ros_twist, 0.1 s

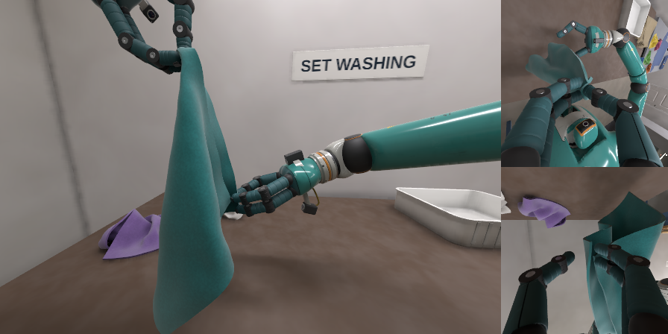R 491 71 173, -22 91 -34, -97 -24 0, 29, tips 0 -23 145, 12 22 147, -12 23 147. L 424 135 392, 6 -61 -79, 9 -78 61, 0, tips 0 6 142, 12 -9 145, -12 -9 145. Base. Head 8 12. Camera 200 13 294, 97 14 -21, 14 -99 0

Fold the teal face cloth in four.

right_twist: {linear: {x: -0.002, y: 0.047, z: -0.010}, angular: {x: 0.00, y: 0.00, z: 0.00}}
right_gripper: {position: 0.025}
right_thumb: {thumb_x: 0.000, thumb_y: 0.034, thumb_z: -0.003}
right_index: {index_x: 0.000, index_y: -0.029, index_z: 0.000}
right_middle: {middle_x: 0.000, middle_y: -0.031, middle_z: 0.000}
left_twist: {linear: {x: 0.000, y: 0.000, z: 0.000}, angular: {x: 0.00, y: 0.00, z: 0.00}}
left_gripper: {position: 0.000}
left_thumb: {thumb_x: 0.000, thumb_y: 0.000, thumb_z: 0.000}
left_index: {index_x: 0.000, index_y: 0.000, index_z: 0.000}
left_middle: {middle_x: 0.000, middle_y: 0.000, middle_z: 0.000}
cmd_vel: {linear: {x: 0.000, y: 0.000}, angular: {z: 0.00}}
head: {pan: 0.00, tilt: 0.00}
